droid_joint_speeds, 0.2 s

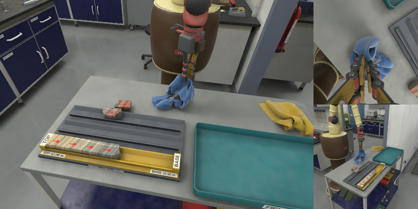R joints -5 15 39 110 0 15 -52, 448 34 152, 0 0 -100, 84 -55 0, 2. Torso joints 355. Base. Camera 1110 5 583, -74 -9 -67, -15 99 3

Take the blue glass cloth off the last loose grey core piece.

[-0.20, 0.11, 0.06, -0.06, -0.10, -0.10, 0.10, 1.00, 0.000, 0.000, 0.000, 0.00]
